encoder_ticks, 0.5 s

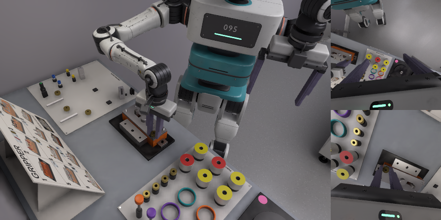R joints 77 37 -77 98 81 -97 -106, 471 -166 931, 0 0 -100, -24 -97 0, 23. L joints 135 37 -107 99 -54 96 -121, 407 167 1174, 0 0 -100, 0 100 0, 128. Torso joints 385. Base. Camera 1012 -13 1613, -69 -15 -71, -29 95 8
2927,2472,1175,3168,2968,946,837,23,3579,2469,835,3172,1434,3145,667,128,385,0,0,2048

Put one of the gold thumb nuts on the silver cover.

2904,2468,1204,3169,2950,930,1539,0,3578,2468,835,3171,1434,3145,667,128,386,0,0,2048
